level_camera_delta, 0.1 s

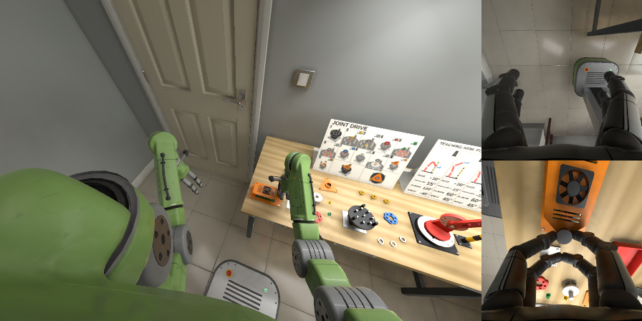R 213 732 367, -1 100 0, 12 0 99, 19, tips 19 -13 146, 18 22 149, -18 5 139, -18 -6 140. L -254 627 365, 0 100 0, 94 0 -35, 126, tips 18 74 147, 18 -74 147, -18 -74 147, -18 74 147. Base. Camera 793, 0 78 62, 100 0 0

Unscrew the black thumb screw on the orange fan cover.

R502498506500481500485t500521488i500486497m500485491r500515491 L500500501500500500500 B500500500
